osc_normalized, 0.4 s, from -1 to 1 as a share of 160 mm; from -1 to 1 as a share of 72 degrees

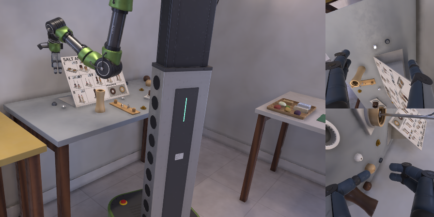R 608 -371 109, 32 86 -40, -16 46 87, 37, tips 0 -28 129, 12 27 130, -12 27 131. L 438 448 230, 0 0 -100, 100 0 0, 126, tips 0 75 145, 12 -74 147, -12 -74 147. Base. Camera -1149 691 605, 81 -48 -35, -48 -87 9

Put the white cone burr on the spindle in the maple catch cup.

[0.084, 0.106, -0.095, -0.254, -0.129, 0.169, 0.41, 0.000, 0.000, 0.000, 0.000, 0.000, 0.000, 0.000, 0.000, 0.000, 0.000, 0.000, 0.000, 0.000, 0.000, 0.000, -1.00, 0.000, 0.000, 0.000, 0.000, 0.000, 0.000, 0.000, 0.000, 0.000, 0.000, 0.000, 0.000]
